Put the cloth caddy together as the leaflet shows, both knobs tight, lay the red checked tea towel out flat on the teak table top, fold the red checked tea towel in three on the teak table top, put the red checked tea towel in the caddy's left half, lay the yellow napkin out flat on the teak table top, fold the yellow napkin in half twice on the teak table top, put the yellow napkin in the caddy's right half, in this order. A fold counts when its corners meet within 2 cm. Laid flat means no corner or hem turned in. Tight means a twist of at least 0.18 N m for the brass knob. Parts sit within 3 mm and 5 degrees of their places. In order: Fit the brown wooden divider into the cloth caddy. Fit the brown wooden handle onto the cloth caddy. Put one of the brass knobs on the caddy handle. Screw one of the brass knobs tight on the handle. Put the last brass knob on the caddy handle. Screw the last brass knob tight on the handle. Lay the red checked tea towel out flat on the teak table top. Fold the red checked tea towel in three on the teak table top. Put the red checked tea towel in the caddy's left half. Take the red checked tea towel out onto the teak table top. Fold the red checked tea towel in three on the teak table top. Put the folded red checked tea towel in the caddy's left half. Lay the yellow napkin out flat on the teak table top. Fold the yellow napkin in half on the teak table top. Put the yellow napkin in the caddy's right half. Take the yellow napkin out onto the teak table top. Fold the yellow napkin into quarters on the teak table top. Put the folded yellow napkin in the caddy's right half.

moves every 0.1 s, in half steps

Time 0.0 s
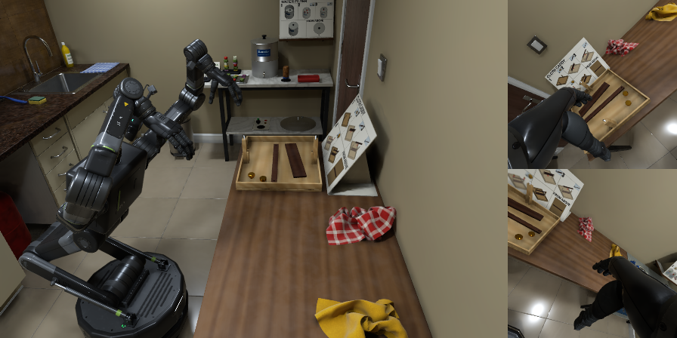C533 R429630491500600501597501475096t515488623i521606624m504606625r487607622l472604602e385622433 L464625584497600501403497523096t515512623i521394624m504394625r487393622l472396602e420638634

R496498498 L496498498
R498500499
L498498499
Re500496496 L499498497e498496504
L499500497
R496498498e495490493 Le493490510
Re496490491 Le491490513
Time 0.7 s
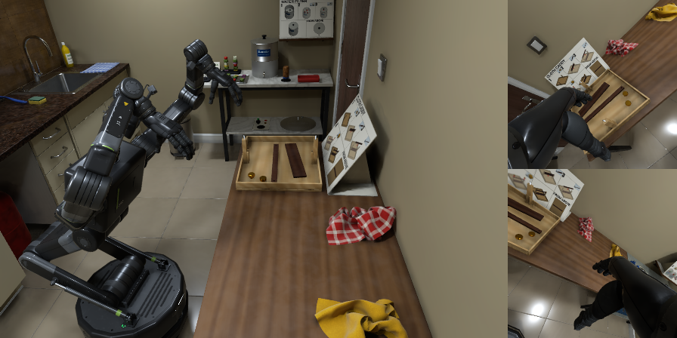C533 R429630491500600501597501475096t515488623i521606624m504606625r487607622l472604602e385621432 L464626584497600501403497523096t515512623i521394624m504394625r487393622l472396602e419637635

R499500497e492484489 Le488484514
Re492484489 Le488486514
Re492482489 Le487484516
Re492480489 Le485482517
Re489476490 Le482478518
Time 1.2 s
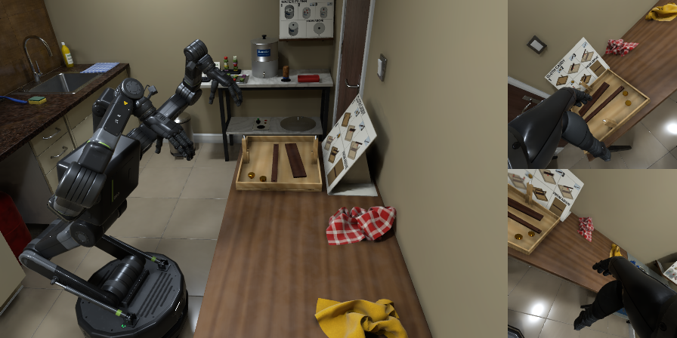C533 R429630491500600501597501475096t515488623i521606624m504606625r487607622l472604602e383616430 L464626584497600501403497523096t515512623i521394624m504394625r487393622l472396602e416633639

Re489476490 L498500499e481476519
Re488474489 Le481474519
Re488472489 Le479472518
Re487472491 Le479472518
Re487472491 Le480472517
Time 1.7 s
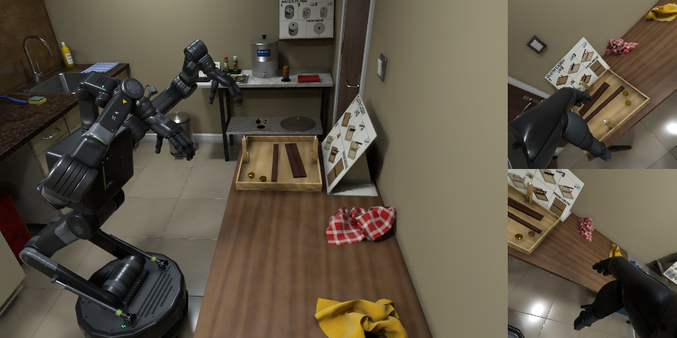C533 R429630491500600501597501475096t515488623i521606624m504606625r487607622l472604602e379609427 L464626584497600501403497523096t515512623i521394624m504394625r487393622l472396602e410626644

Re489472492 Le480470517
Re488470494 Le478468516
Re489472494 L496498498e479468514
R496498498e489474494 Le482472513
Re491474495 Le483472511
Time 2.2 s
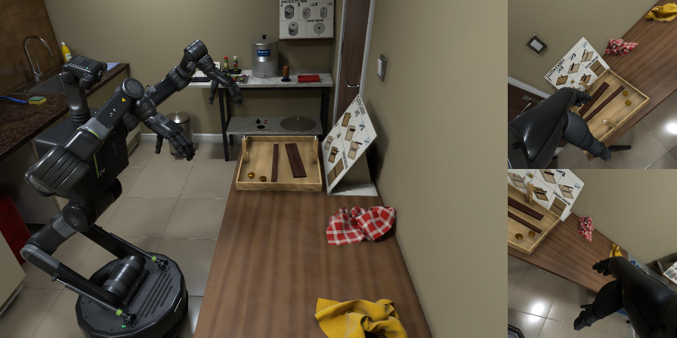C533 R429631491499600501597501475096t515488623i521606624m504606625r487607622l472604602e377602426 L464626584497600501403497523096t515512623i521394624m504394625r487393622l472396602e405619647

Re491474495 Le483470511
Re491474495 Le483470511
Re493474496 Le486472510
Re493472496 L496496498e486468510
Re493470496 Le484464510
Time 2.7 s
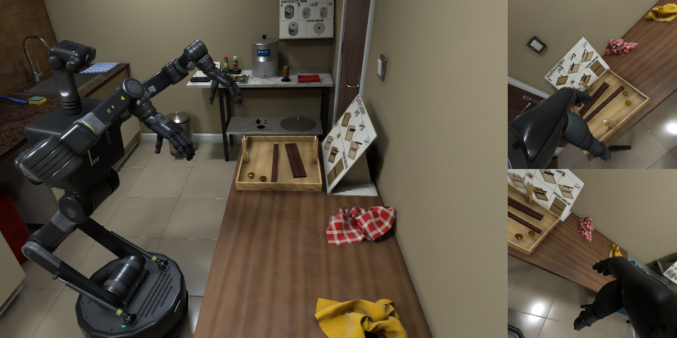C533 R429630491500600501597501475096t515488623i521606624m504606625r487607622l472604602e375596425 L464626584497600501403497523096t515512623i521394624m504394625r487393622l472396602e401611650

R496498498e493470496 Le484464510
Re495472497 Le486466510
Re495472497 Le486466509
Re495474497 Le487466507
Re496478498 L498496499e490472506
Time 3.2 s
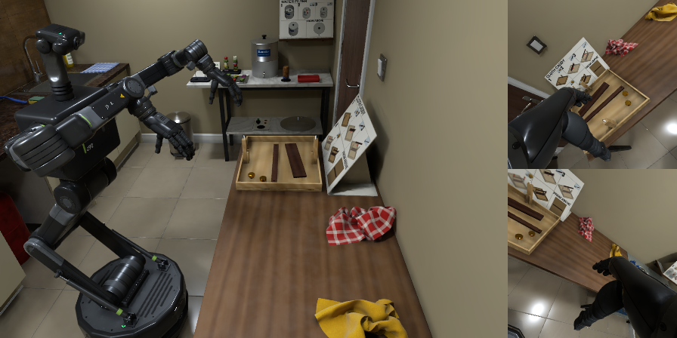C533 R429630491499600501597501475096t515488623i521606624m504606625r487607622l472604602e373588424 L464626584497600501403497523096t515512623i521394624m504394625r487393622l472396602e398602652

R496496498e498480499 Le493476505
Re498482499 Le493478505
Re498484499 L496496498e494480503
Re500488500 Le496484503
Re500488500 Le496488503
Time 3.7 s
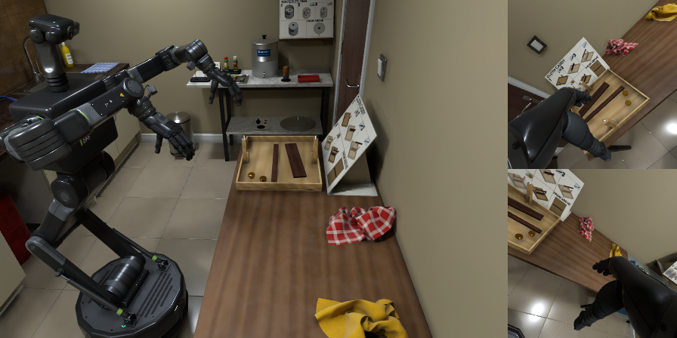C533 R429630491500600501597501475096t515488623i521606624m504606625r487607622l472604602e373584424 L464626584497600501403497523096t515512623i521394624m504394625r487393622l472396602e396597653

Re500490500 Le497490501
R496496498
Re500496500 Le499494502
hold
hold
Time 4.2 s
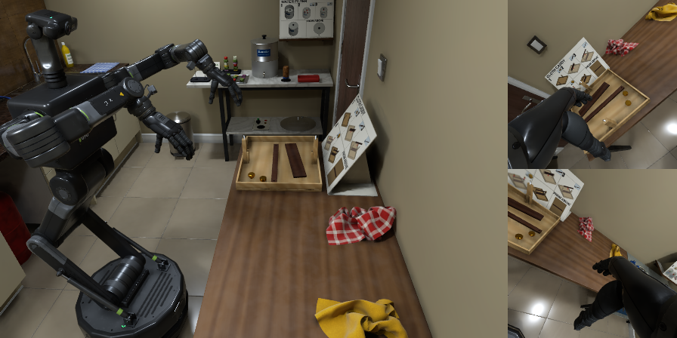C533 R429630491500600501597501475096t515488623i521606624m504606625r487607622l472604602e373583424 L464625584497600501403497523096t515512623i521394624m504394625r487393622l472396602e396595653

hold
hold
hold
B501501500
R498498499 B506506502
B513513505
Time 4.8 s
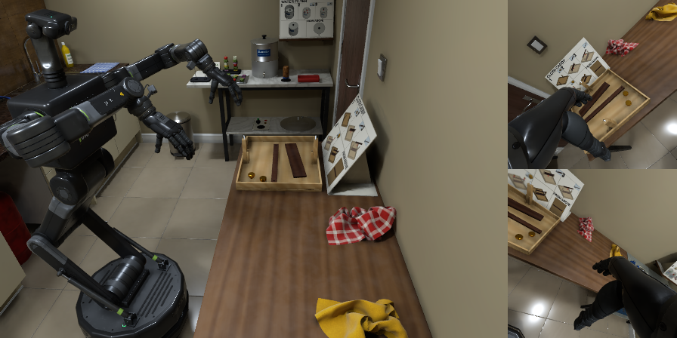C533 R430630491500600501597500475096t515488623i521606624m504606625r487607622l472604602e374583425 L464625584497600501403497523096t515512623i521394624m504394625r487393622l472396602e397595654

R505500503 B520521507
B527529509
B533536511
B538541513
B541544515
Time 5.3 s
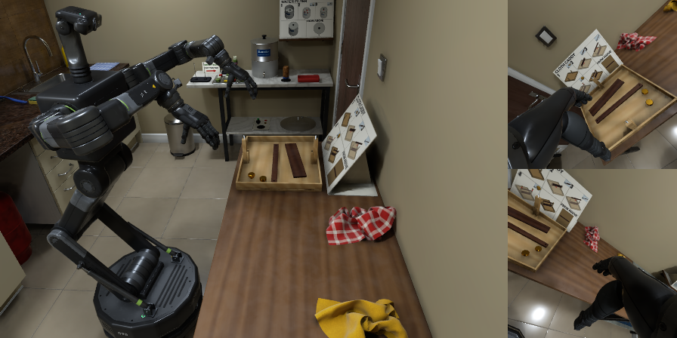C533 R451630508500600501598501479096t515488623i521606624m504606625r487607622l472604602e398583439 L482625602497600501402497519096t515512623i521394624m504394625r487393622l472396602e411595669

B543547516
B545549516
B545548515
B543546515
B541544514
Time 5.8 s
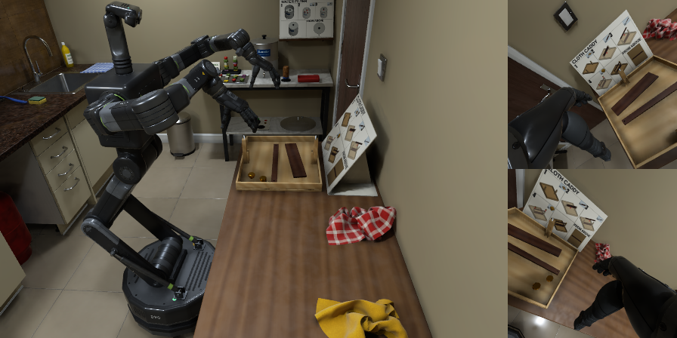C533 R483630535499600501599501484096t515488623i521606624m504606625r487607622l472604602e433583463 L508626631497600501401497513096t515512623i521394624m504394625r487393622l472396602e433595693

B537539513
B532534511
B525527509
B519520507
B512513504
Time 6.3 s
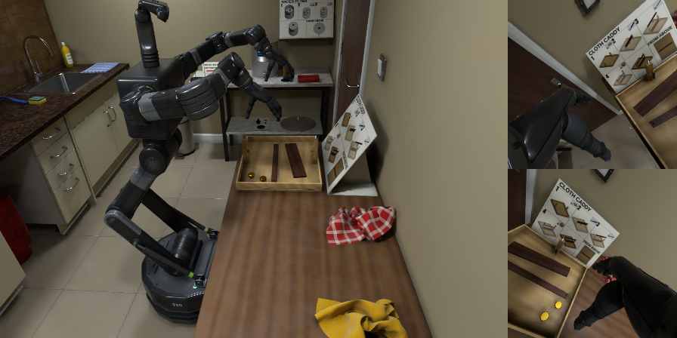C533 R502630554499600501599501488096t515488623i521606624m504606625r487607622l472604602e455583479 L523626651497600501400497509096t515512623i521394624m504394625r487393622l472396602e446595710

B505506501
hold
hold
hold
hold
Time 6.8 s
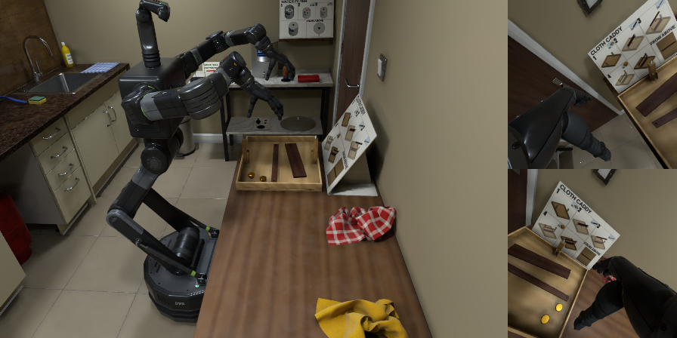C533 R503630555500600501599500488096t515488623i521606624m504606625r487607622l472604602e457583481 L524625652497600501400497509096t515512623i521394624m504394625r487393622l472396602e448595712

hold
hold
hold
hold
L500504482t500499500i500501500r500501500
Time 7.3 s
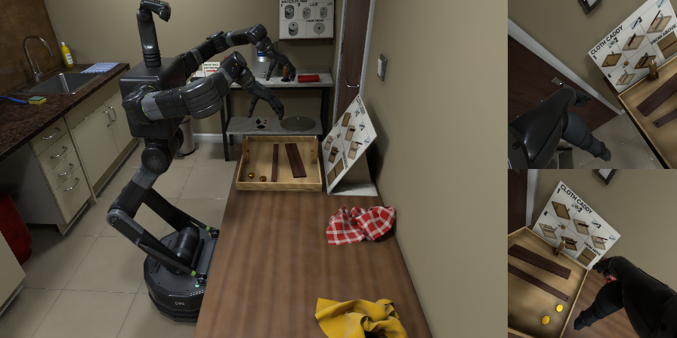C533 R503630555499600501599501489096t515488623i521606624m504606625r487607622l472604602e457583481 L525626652497600501400497509096t515512623i521394624m504394625r487393622l472396602e448595712

L505516464500498500500t500498501i500502501m500502500r500502500l500501501
L511530445500496500500t500495501i500502501r500502500
L515538431500494500500t500498501i500502501m500504500r500503500l500502501
L515548420500494500500l500502501
L514554417501494498500t500498500i500502500r500502500l500501500
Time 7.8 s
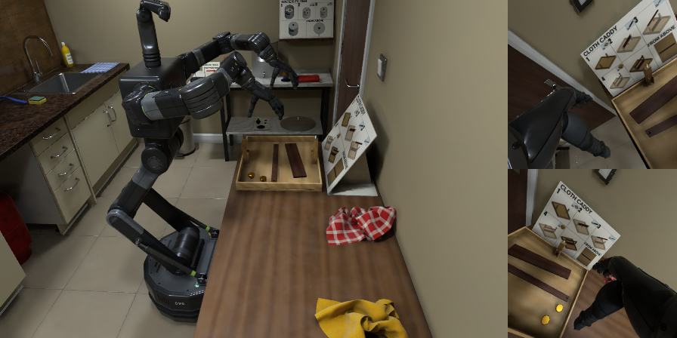C533 R504630555499600501599501489096t515488623i521606624m504606625r487607622l472604602e457583482 L528634639497600501400497506096t515509624i521397625m504397625r488397622l472398603e457595705

L512560421501494498500t500496501i500499500r500503500l500502501e557506451
L514564426501494498500t500491502i500502501m500502501r500504500l500503502
L515566431500494500500t500499500i500503500m500501500l500500501
L514570435500494500500t500494501i500505501m500502500r500504500l500503502
L515574440500494500500t500503499i500498499r500502500l500501500e545524449
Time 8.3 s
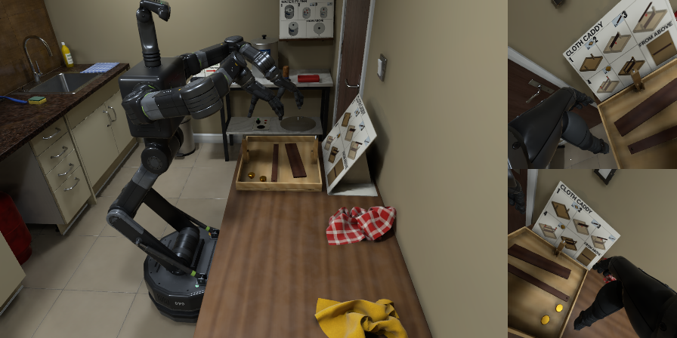C533 R503630555500600501599501489096t515488623i521606624m504606625r487607622l472604602e457583482 L532650621496600501400496500086t515503625i521404627m504399626r488401622l472401605e471599692

L513576446499494497500t500498499i500499498m500504500r500504500l500503502
L510576451499494497500i500501498m500505500
L505574455501494498500t500497500m500505500r500503500
L504582462500494500500m500504500l500502501
L504588466t500493501i500501501m500501500e521542459
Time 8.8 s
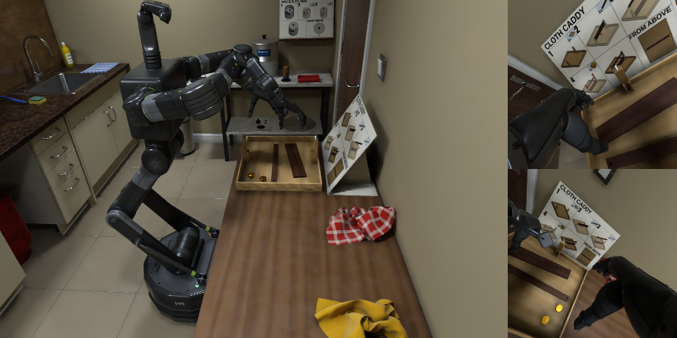C533 R503630555500600501599501488096t515488623i521606624m504606625r487607622l472604602e457583482 L535670609497600501400497495079t515500625i521406625m504405625r488406621l472404607e480608680

L502584474t500489501i500503501m500502500r500501500
L499576479501498498500t500502500i500501500m500501500
L500562487t500501500i500502500m500502500r500501500l500501500
L502546492t499505499i500498499m500501500l501500500
L500526496
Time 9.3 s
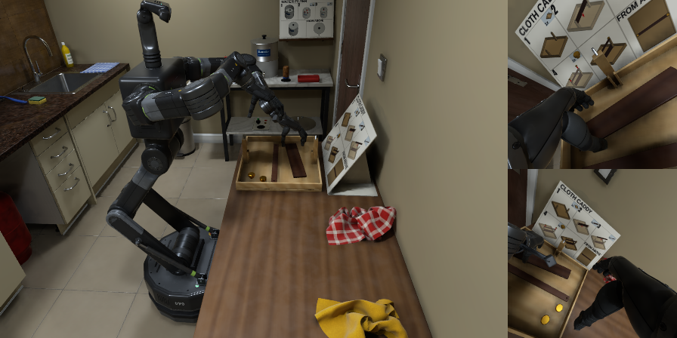C533 R503630555499600501599501489096t515488623i521606624m504606625r487607622l472604602e457583481 L536688605497600501400497494074t515497625i521408626m504407625r488407621l472406607e483617674

Lt500495500i500502500m500502500
Lt500501500i500501500m499500500
Lm500499500l500501500
Lm500499500
hold
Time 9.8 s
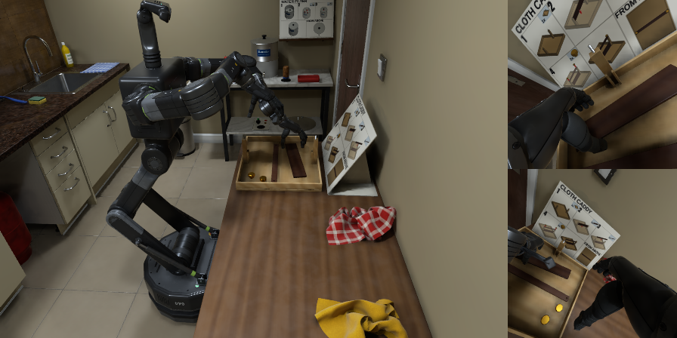C533 R503630555500600501599501489096t515488623i521606624m504606625r487607622l472604602e457583481 L536690604497600501400497494075t515498625i521408626m504407625r488407621l473406607e483618673

hold
L497494501
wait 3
Ll500503501
Lt500502500i501497500m500499500r500502500
Lt500506500i501493500m501496500r500517497l501507502
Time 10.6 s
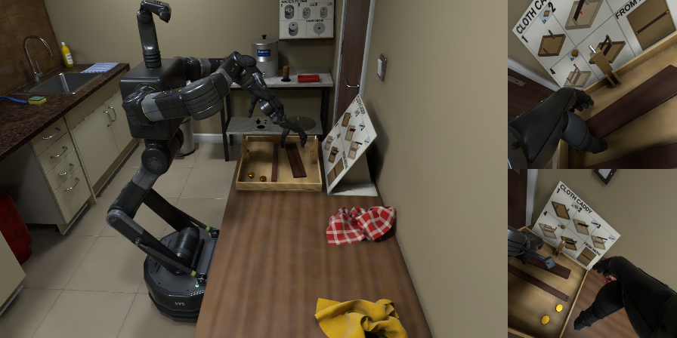C533 R503630555499600501599501489096t515488623i521606624m504606625r487607622l472604602e457583481 L536689604497600501400497494076t515499625i521408626m504407625r488407621l473408608e483618673

Lt500510499i502492500m501491500r501544480l504532499
Lt500511498i502492500m502488500r502547460l507552479
Lt500508498r502532450l505545456
Li501495499m501495500l502519456
Ll500501473
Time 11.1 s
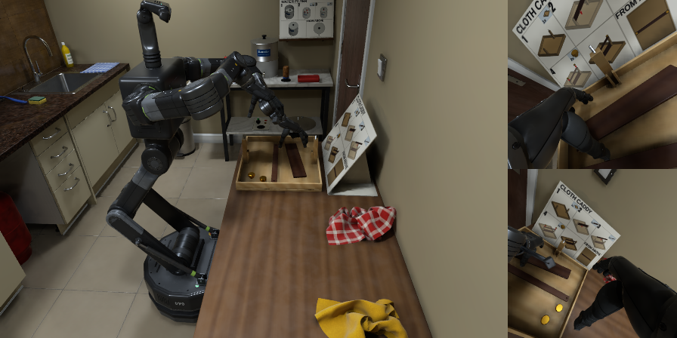C533 R503630555499600501599501489096t515488623i521606624m504606625r487607622l472604602e457583481 L536689605497600501400497494096t514511623i523396625m506395626r490460571l479463570e483618673

Lr500500496l500499493
Ll501500498
Lr500500499l500500498
hold
Lt500498501i500502501m500502500
L499500502t501499501m500501500
L499504502t500497501i500501500m500500499
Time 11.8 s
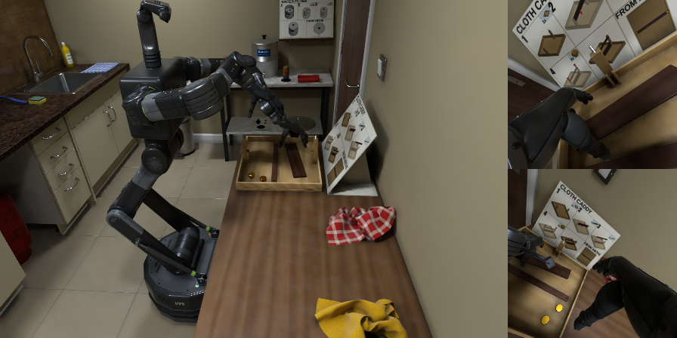C533 R503630555499600501599501489096t515488623i521606624m504606625r487607622l472604602e457583481 L536689605497600501400497494096t515511623i524396625m506395626r490460566l478461560e482618673

L499508502t500495501i500504501m500504500
L500514500i500504501e500502496
L502518501t500494500i500507500m500505500
L502520501498498499500t500495500m500505500
L500520500t500495500m500510500
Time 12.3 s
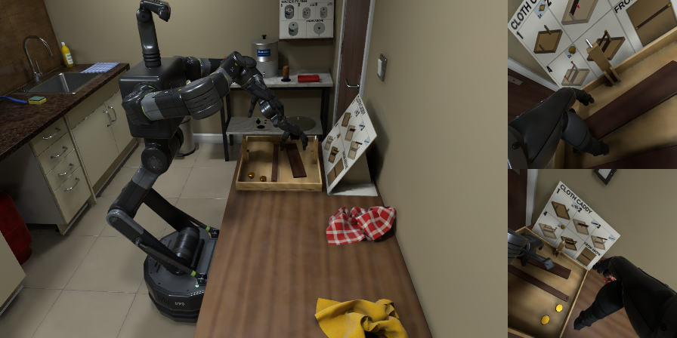C533 R503630555499600501599501489096t515488623i521606624m504606625r487607622l472604602e457583481 L536693605497600501400497493086t515503624i523404625m506401625r490460566l478461560e482619673

L500518500t500495500i500505500m500505500
L500514500t500495500i500506500m500505500
L500512500t500499500i500502500m501500500
Lt500492501i500503501m500505500r500500499l501499499
Lt500497500i500502500m500503500r501500500l501500500
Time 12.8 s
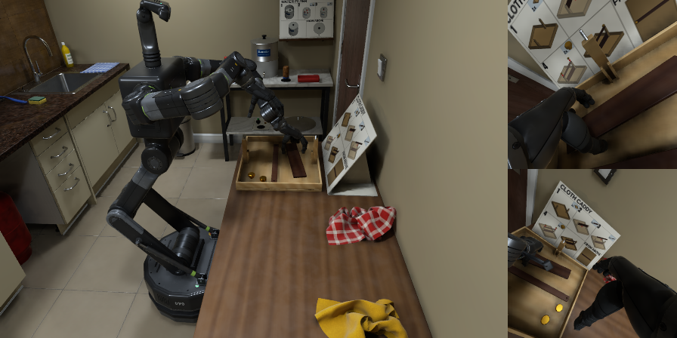C533 R503630555499600501599501489096t515488623i521606624m504606625r487607622l472604602e457583481 L537697605497600501400498493075t515498625i523408625m506408625r490460566l478461560e482622672

Lt500495500i500504500m500502500r500500499
Lt500491500i500506500m500504500r500500498l500500498
Lt500502500i500499500m500501500r499500500l500499500
L497498501i500498500r500500501l500500501
L497500501m500498500l500500501
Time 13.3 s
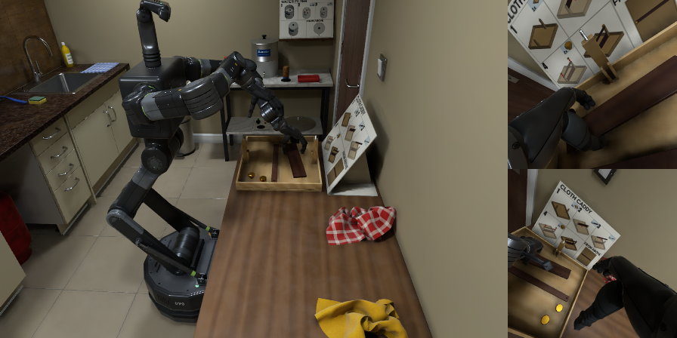C533 R503630555499600501599501489096t515488623i521606624m504606625r487607622l472604602e457583481 L537697605498600501400498493067t515493625i523412626m506412625r490460565l479461559e482622672

L497502501499500502500
L497502501
L497502501
L496502500
L496504498
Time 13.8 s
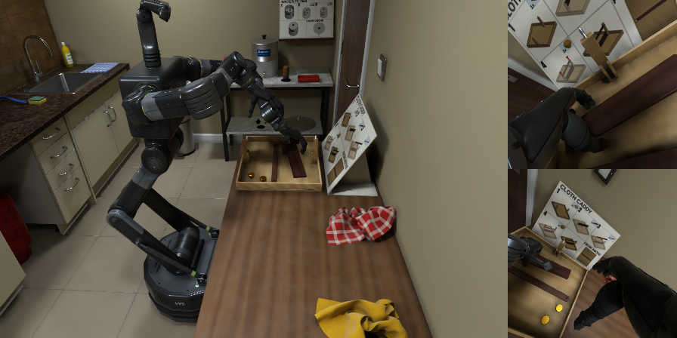C533 R503630555499600501599501489096t515488623i521606624m504606625r487607622l472604602e457583481 L536698605497600500400497493070t515496625i523411625m506410625r490460566l479461560e482622672

hold
L497498501
hold
hold
L498498499m500501500
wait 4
Lt500498500i500502500m500503500
Li500501500m500502500
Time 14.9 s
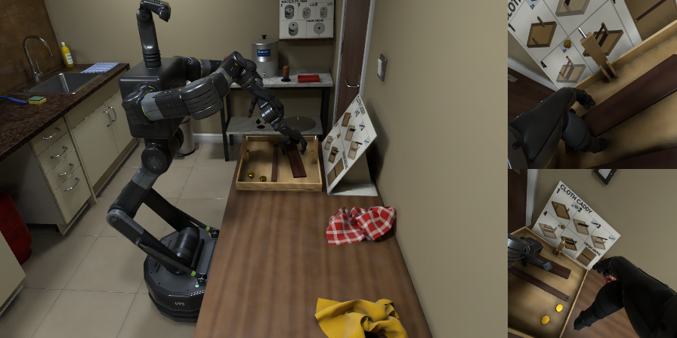C533 R503630555499600501599501489096t515488623i521606624m504606625r487607622l472604602e457583481 L536698605497600500400497493069t515495625i523412625m506411625r490460566l479461560e482622672

Lt500490500i500505500m500505500r500500498l500500498
Lt501482499i500509500m500509499r500500497l501500497
Lt501481499i500510500m500511499
L500500500t500506500i500498500m500499500r500500502l500500502
Lt500510500i500496500m500496501r500500502l500500502
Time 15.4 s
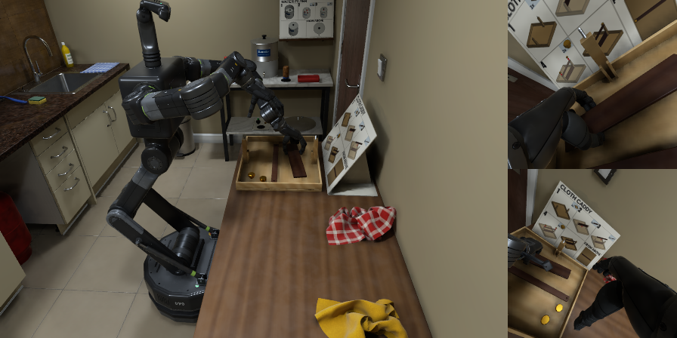C533 R503630555500600501599501489096t515488623i521606624m504606625r487607622l472604602e457583481 L536698605497600500400497493056t515487625i523417626m506416625r490460565l479461558e482622672

L497500501t499511500i500495500r500500502
L497500501m500496501r500500501l500500501
Lt500501500i500499500
Lt500498500i500502500m500501500
Lt500496500i500504500
Lt500496500
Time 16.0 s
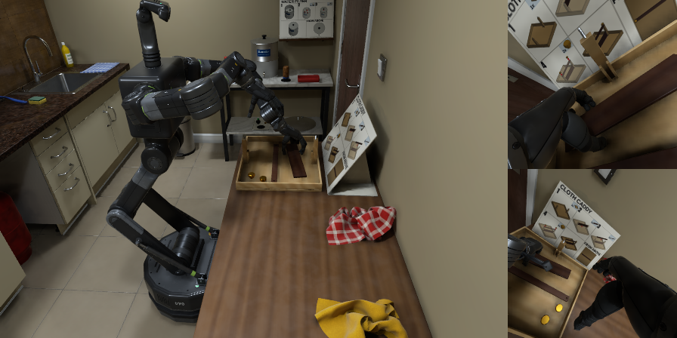C533 R503630555499600501599501489096t515488623i521606624m504606625r487607622l472604602e457583481 L536698605497600500400497493062t515493625i524415626m506416625r490460566l478461560e482622672

L497498501t500500499i500499500
L497498501t500496500i500502500m500503500r500500499l500500499
Lt500491500i500505500m500506500r500500497l501500497
Lt501484499i500509499m500509499
Lt501480498i499510499m500512498r500500497l501499497
Lt501484498i499508499m500510498r500500497l501500497
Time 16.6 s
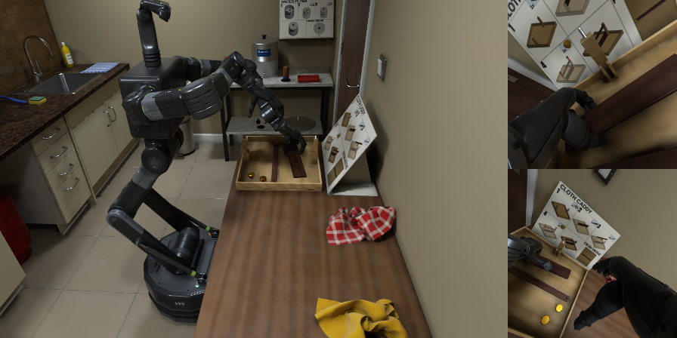C533 R503630555499600501599501489096t515488623i521606624m504606625r487607622l472604602e457583481 L536698605497600500400497493052t515486624i524419625m506419625r490460563l479461557e482622672

L498500499t501483497i499508499
Lt501480497i499512499m500513498r500500497l500500498
Lt501481497r500500497l500500498
Lt501478496i499513499m500514498l500500498
Lt502471494i499515498m499516496r499499498l500499498
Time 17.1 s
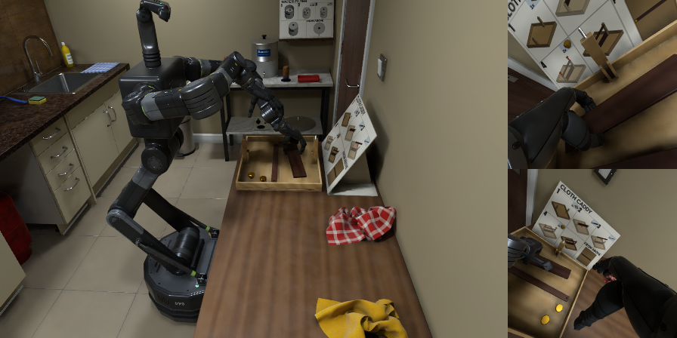C533 R503630555500600501599501489096t515488623i521606624m504606625r487607622l472604602e457583481 L537698605497600500400497493051t515486624i523421626m506420625r491460558l479461553e482622672

Lt502470493i499515498m499517496
Lr500499499
Lr500499499l500499499
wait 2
L497494501500500500500r500499499l500499499
L497492501
L497484501
L498480499
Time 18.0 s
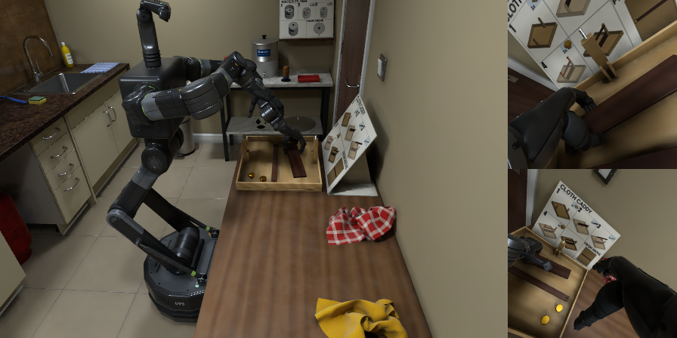C533 R504630555499600501599501489096t515488623i521606624m504606625r487607622l472604602e457583481 L536697605497600500400497493050t515486624i523421626m506420625r490458556l478458551e482622672

L498476499
L498476499
L497476501
L497478501
L497482501
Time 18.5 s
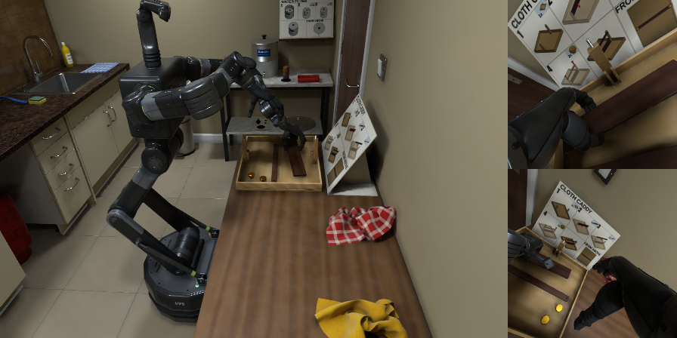C533 R503630555499600501599501489096t515488623i521606624m504606625r487607622l472604602e457583481 L536692605497600500400497493050t515486624i523421626m506421625r490458556l478458551e482620673

L498486499
hold
hold
hold
R494498499500498496500t500501500i500499500m500499500r500499500 L498486499499500502500
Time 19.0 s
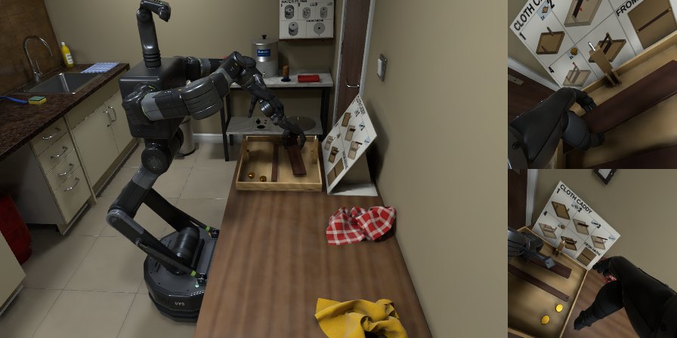C533 R503630555500600501599500489096t515488623i521606624m504606625r487607622l472604602e457583481 L536691605497600500400497493050t515486624i523421626m506421625r490458556l478458551e482619673

R490498497501496494500t500502501i500498501m500497500r500497500l500498501 L497474501499498506500
R484498496501492489500t500505501i500498501m500498500 L496458500498496508500
R482498495503490486500i500496501m500498500r500498500 L494450499499496511500e504468500
R481498497505488482500t500505501r500497500l500498501 L494442499500496513500
R481498497503488481500t500508502i500496501m500498500r500495500l500497502 L491436500499494515500
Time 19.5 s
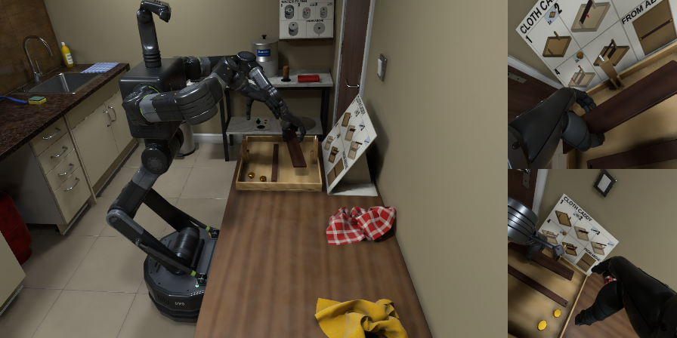C533 R501630554511599504599489496091t515494624i521597627m504603625r488602622l472601604e454585477 L535680605488599499401488490050t515486624i523421626m506421625r490458556l478458551e483613674

R483498498503486481500t500502500i500501499m500495500l500499501 L491436500498494517500
R486500497503486481500t500502500m500495500r500495500l500498501 L491440500498494517500
R488500498504486479500t500500499i500504498m500495500r500497500l500497501 L491448500496492516500
R488500496504488479500t500503499i500501498m500495500r500496500 L489454499496492516500
R488500498504488479500t499500500i500501499m500499500r500499500 L487460500494490520500
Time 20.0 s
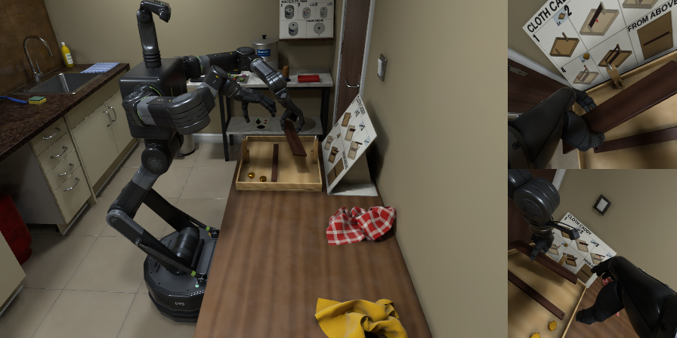C533 R499630554527596508596472507082t515499624i521596627m504596625r488596622l472597606e449589471 L532667604474597496405474484050t515486624i523421626m506421625r490458556l478458551e483607674

R489500499504486479500t500508501i500502499m500498500r500498500l500498501 L486460502492488520500e500480500
R491500500503486481500t500503500i500503499m500498500r500498500l501496502e478516477 L484462501490486520500
R494498499503486481500t500503500i500496499m500495500r500495500l501494503 L486460502490486520500
R494498499504486479500t500501499i500491499m500495500r500495500 L482462500489488521500
R496502500504486479500t500503500i500490500m500495500r500495500l500495502 L480468503491488522500
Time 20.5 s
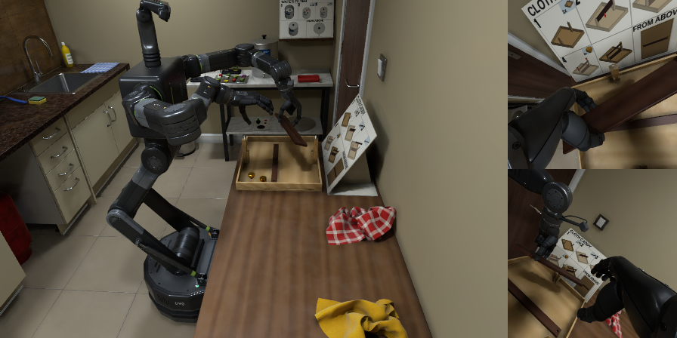C533 R498630554542590515588456517073t515503624i521590625m504591625r488590622l473592608e443594465 L528659604459590484413456477050t515486624i523421626m506421625r490458556l478458551e483603674

R503502508504488479500t500504500i500495500m500495500r500496500 L478468502489486521500
R510504516503488481500t500505500m500498500r500495500l500496501 L479468501490486520500
R510506528503486481500t500514500i500494500m500496500l500497500 L478472500490488520500
R513506536504486479500t500503500i500496500m500496500r500496500l500497500 L477474497492488520500
R518508543504486479500t500502500i500496500m500495500r500497500l500498500 L474478498491488522500
